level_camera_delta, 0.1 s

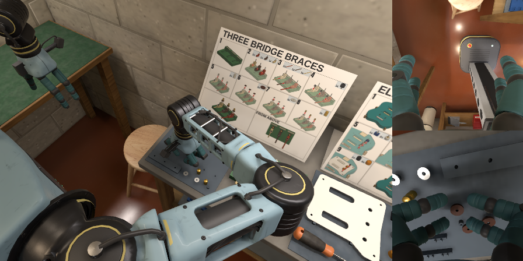R -17 685 396, 0 100 0, -75 0 67, 21, tips 19 -19 109, 19 18 109, -19 19 109, -19 -19 109. L -392 506 500, 0 100 0, 86 0 -52, 112, tips 19 66 131, 19 -66 131, -19 -66 131, -19 66 131. Base. Camera 1553, 2 81 59, 100 -2 0

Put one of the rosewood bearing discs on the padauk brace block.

R501506499500500500501t500500500i500500500m500500500r500501500 L500500500500500500500 B500500500
